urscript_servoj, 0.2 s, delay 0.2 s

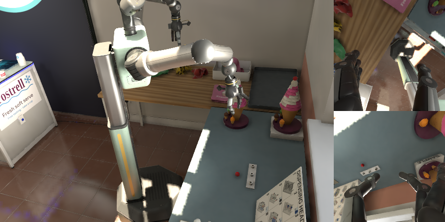R joints 116 38 -128 106 -67 2 111, 552 -271 1046, 15 -14 -98, 72 69 1, 44, tips 0 -32 145, 23 102 129, 0 30 147, -23 102 130. L joints 168 60 -139 136 -84 39 -118, 347 321 1244, 0 0 -100, 0 -100 0, 126, tips 0 76 145, 23 -74 147, 0 -74 147, -23 -74 147. Torso joints 841. Base. Camera 98 -1479 1902, 6 83 -55, 99 -13 -10
servoj([2.0227, 0.6612, -2.2403, 1.8569, -1.1710, 0.0365, 1.9345]) # right
rq_move(167) # right
set_thumb([0.000, -0.032, 0.145]) # right
set_index([0.023, 0.102, 0.129]) # right
set_middle([0.000, 0.030, 0.147]) # right
set_ring([-0.023, 0.102, 0.130]) # right
servoj([2.9351, 1.0417, -2.4261, 2.3737, -1.4685, 0.6843, -2.0552]) # left
rq_move(0) # left
set_thumb([0.000, 0.076, 0.145]) # left
set_index([0.023, -0.074, 0.147]) # left
set_middle([0.000, -0.074, 0.147]) # left
set_ring([-0.023, -0.074, 0.147]) # left
set_torso([0.841])
set_base([0.000, 0.000, 0.0000])

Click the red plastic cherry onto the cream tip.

servoj([1.8537, 0.9099, -2.2013, 1.9360, -1.1659, -0.2646, 1.7324]) # right
rq_move(165) # right
set_thumb([0.000, -0.033, 0.145]) # right
set_middle([0.000, 0.031, 0.147]) # right
servoj([2.9342, 1.0409, -2.4260, 2.3740, -1.4682, 0.6834, -2.0546]) # left
set_base([0.000, 0.000, 0.0002])
